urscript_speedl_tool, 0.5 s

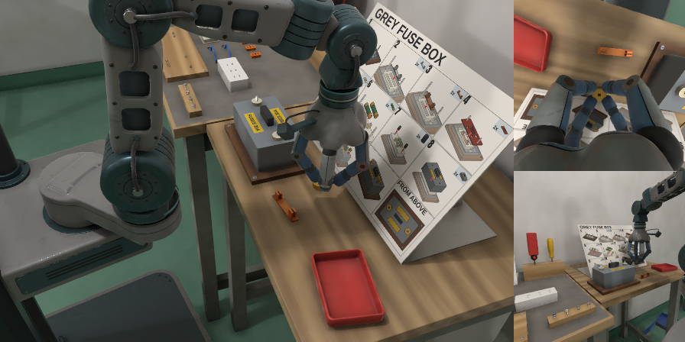R 123 555 629, 0 100 1, 23 -1 97, 19, tips 0 -19 156, 19 0 156, 0 19 156, -19 0 156. Base. Camera 633, 0 65 76, 100 0 0

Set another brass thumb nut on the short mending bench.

speedl(in_tool([-0.023, -0.019, 0.099, 0.00, 0.00, 0.36]), a=5)
rq_move(249)
set_thumb([0.000, 0.000, 0.000])
set_index([0.000, 0.000, 0.000])
set_middle([0.000, 0.000, 0.000])
set_ring([0.000, 0.000, 0.000])
set_base([0.000, 0.000, 0.000])
